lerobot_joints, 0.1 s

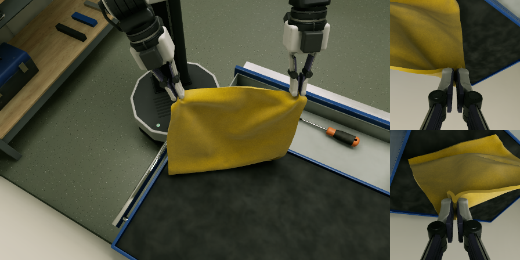R joints 145 -14 71 27 -51 10, 697 -73 1236, 37 23 -90, 14 94 30, 4. L joints 135 -5 55 11 -52 -15, 772 174 1238, 46 -13 -88, 25 97 -1, 3. Torso joints 700. Camera 1087 -117 1766, -47 9 -88, 28 96 -5
{"right_j1.pos": 145.1, "right_j2.pos": -14.3, "right_j3.pos": 70.7, "right_j4.pos": 26.6, "right_j5.pos": -51.0, "right_j6.pos": 9.7, "right_grip.pos": 4, "left_j1.pos": 135.5, "left_j2.pos": -4.7, "left_j3.pos": 55.3, "left_j4.pos": 10.9, "left_j5.pos": -52.2, "left_j6.pos": -14.6, "left_grip.pos": 3, "t1.pos": 699.7}

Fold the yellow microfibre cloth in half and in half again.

{"right_j1.pos": 147.0, "right_j2.pos": -14.1, "right_j3.pos": 65.7, "right_j4.pos": 23.5, "right_j5.pos": -56.5, "right_j6.pos": 13.4, "right_grip.pos": 0, "left_j1.pos": 137.2, "left_j2.pos": -4.3, "left_j3.pos": 51.1, "left_j4.pos": 10.6, "left_j5.pos": -56.3, "left_j6.pos": -14.3, "left_grip.pos": 0, "t1.pos": 699.7}
